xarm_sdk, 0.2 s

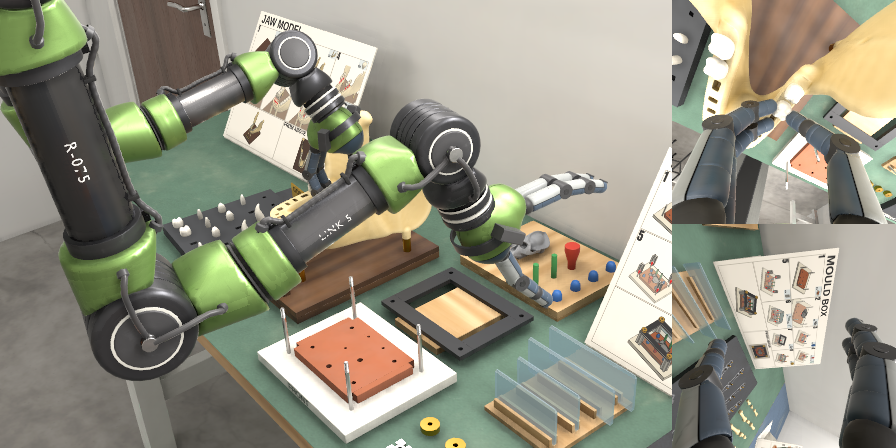R 586 -335 261, 86 -18 -48, 49 -1 87, 126, tips 0 -75 146, 12 74 147, -12 74 147. L 565 115 157, -1 5 -100, 45 -89 -5, 10, tips 0 11 144, 12 -16 146, -12 -18 146. Base. Camera -93 -938 809, 45 74 -49, 82 -57 -10
right.set_servo_cartesian([586.3, -334.7, 261.2, 118.9, 4.6, 80.9])
right.set_gripper_position(850)
right.move_thumb(0.0, -74.9, 145.6)
right.move_index(11.5, 73.7, 146.7)
right.move_middle(-11.5, 73.7, 146.7)
left.set_servo_cartesian([564.7, 115.3, 157.0, -177.1, -1.1, 26.7])
left.set_gripper_position(70)
left.move_thumb(0.0, 10.6, 144.1)
left.move_index(11.5, -15.8, 146.2)
left.move_middle(-11.5, -18.0, 146.4)
base.move(0.0, 0.0, 0.0)

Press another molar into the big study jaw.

right.move_thumb(0.0, -74.8, 145.6)
right.move_index(11.5, 73.6, 146.8)
right.move_middle(-11.5, 73.6, 146.8)
left.set_servo_cartesian([564.6, 115.8, 156.3, -177.1, -1.1, 26.7])
left.set_gripper_position(0)
left.move_thumb(0.0, 3.8, 141.5)
left.move_index(11.5, -5.7, 142.9)
left.move_middle(-11.5, -18.1, 146.3)
base.move(-0.1, 0.2, 0.0)
